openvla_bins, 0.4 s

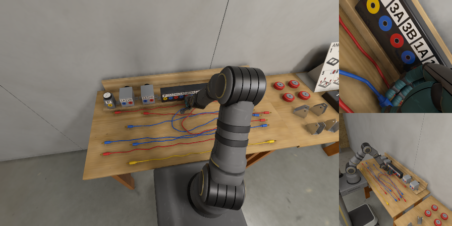R 112 -35 863, 10 53 84, -23 -81 54, 9, tips 13 30 104, 20 52 105, 6 51 105. Base. Head -9 55. Camera 1553, 0 -58 -82

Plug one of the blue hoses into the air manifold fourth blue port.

128 130 130 128 129 129 66 128 122 128 128 132 128 128 134 128 128 128 128 128 128
